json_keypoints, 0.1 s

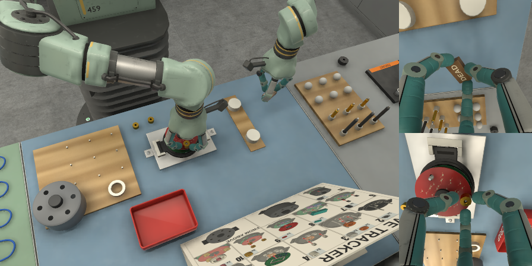R 522 70 65, 0 0 -100, 89 -45 0, 23, tips 0 -20 146, 17 10 147, -17 10 146. L 454 357 80, 0 0 -100, -94 -35 -1, 27, tips 0 7 146, 26 -12 148, -26 -11 148. Base. Camera 845 -93 721, -44 27 -86, 40 91 8
{"right": {"points": [522.4, 69.7, 185.0, 503.0, 79.4, 65.0, 541.7, 59.9, 65.0], "thumb": [0.0, -19.8, 146.5], "index": [17.1, 9.9, 146.6], "middle": [-16.9, 9.7, 146.2]}, "left": {"points": [453.2, 356.2, 200.3, 432.0, 348.4, 80.2, 475.6, 364.8, 80.5], "thumb": [0.0, 6.8, 145.9], "index": [26.5, -12.1, 148.2], "middle": [-25.8, -11.1, 148.2]}, "base": [0.0, 0.0, 0.000]}

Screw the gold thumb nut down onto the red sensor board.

{"right": {"points": [522.5, 70.1, 179.9, 502.7, 79.3, 60.0, 541.9, 60.6, 59.9], "thumb": [0.0, -19.2, 146.8], "index": [17.2, 9.9, 146.5], "middle": [-16.8, 9.6, 146.1]}, "left": {"points": [453.2, 356.3, 200.4, 439.1, 351.2, 80.3, 468.5, 362.2, 80.5], "thumb": [0.0, 4.5, 144.8], "index": [5.3, -7.1, 141.0], "middle": [-4.3, -6.8, 140.2]}, "base": [0.1, -0.1, 0.000]}
